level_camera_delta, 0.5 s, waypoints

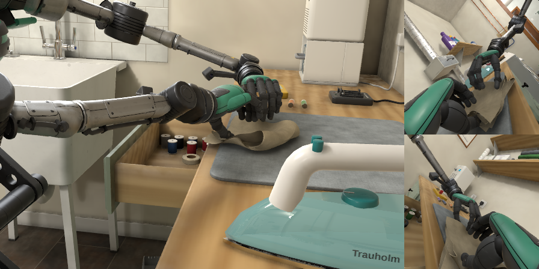R 79 259 871, 41 77 48, 51 -64 58, 38, tips 15 21 124, 21 74 125, 4 74 125, -12 75 121, -28 76 109. L 126 264 941, 7 74 -67, -7 67 74, 23, tips 15 -28 125, 21 -65 126, 4 -66 125, -13 -66 122, -28 -69 109. Camera 471, 1 31 95, 100 -3 0

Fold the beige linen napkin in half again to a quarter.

R500487499500500500508t500493501i500500500m500500500r500500500l500500500 L500498500500500500509t500509501i500499500m500499500r500500500l500500500
